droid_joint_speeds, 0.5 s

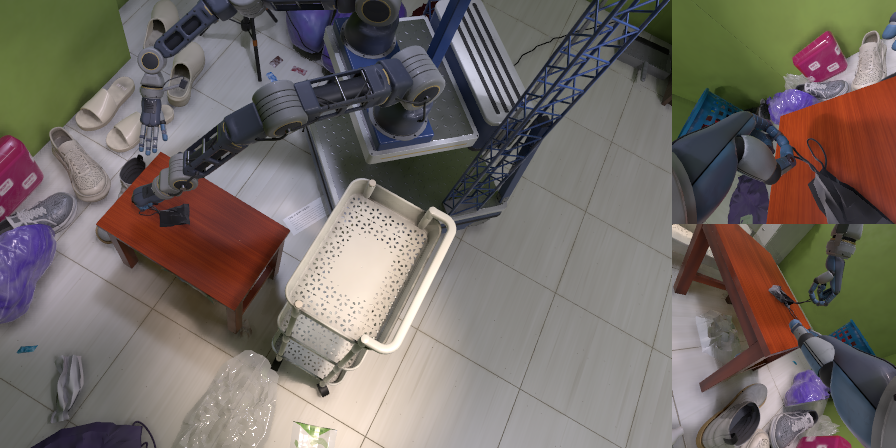R joints 30 103 62 48 -27 44 -87, 827 -96 375, 4 13 -99, 31 94 13, 24, tips 47 87 62, 22 120 82, 4 127 89, -14 121 82. L joints 11 77 12 67 -25 1 5, 881 155 420, 0 0 -100, -99 13 0, 0, tips 15 -39 90, 16 -49 91, 6 -37 54, -8 -35 48. Torso joints 257. Camera 794 878 1842, -25 -35 -90, -95 28 16

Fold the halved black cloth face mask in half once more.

[0.00, 0.00, 0.00, 0.00, 0.00, 0.00, 0.00, 0.70, 0.000, 0.000, 0.000, 0.000, 0.000, 0.000, 0.000, 0.000, 0.000, 0.000, 0.000, 0.000, 0.00, 0.28, 0.11, -0.41, -0.04, 0.16, -0.07, 1.00, 0.000, 0.000, 0.000, 0.000, 0.000, 0.000, 0.000, 0.000, 0.000, 0.000, 0.000, 0.000, 0.000]
